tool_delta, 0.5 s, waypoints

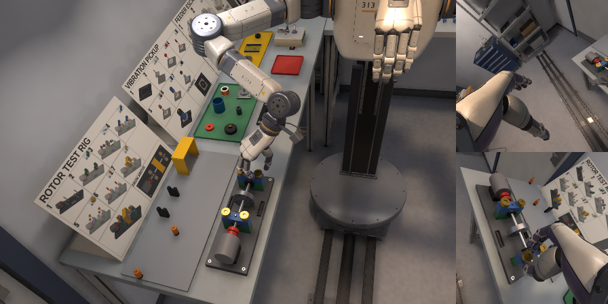R -45 842 700, 1 100 0, -93 1 -37, 35, tips 15 22 124, 24 71 125, 7 72 124, -10 40 62, -22 40 55. L 237 462 640, 0 100 0, 31 0 95, 96, tips 15 12 123, 21 -106 124, 4 -106 125, -13 -107 122, -28 -104 102. Base. Camera 948, -12 73 68, 99 16 0

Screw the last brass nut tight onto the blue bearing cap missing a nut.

R498500500499500381498t500500500i500499500m500498501r500500503l500500504 L500500500500500500500 B500500500
